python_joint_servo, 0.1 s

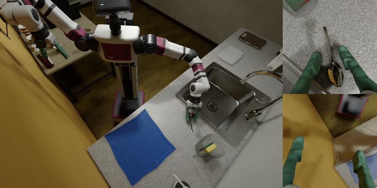R joints 16 144 104 -34 94 -167, 271 -287 1277, 0 0 -100, 0 100 0, 100. L joints -10 74 79 -89 37 -22, 439 516 936, 67 0 -74, 0 -100 0, 36. Torso joints 776. Camera 786 197 1791, -51 -3 -86, -7 100 1
right.servo_j([0.287, 2.511, 1.823, -0.593, 1.637, -2.909])
right.gripper.move(0.100)
left.servo_j([-0.173, 1.294, 1.387, -1.555, 0.654, -0.377])
left.gripper.move(0.036)
torso.move(0.776)

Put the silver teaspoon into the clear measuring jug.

left.servo_j([-0.152, 1.256, 1.370, -1.593, 0.665, -0.384])
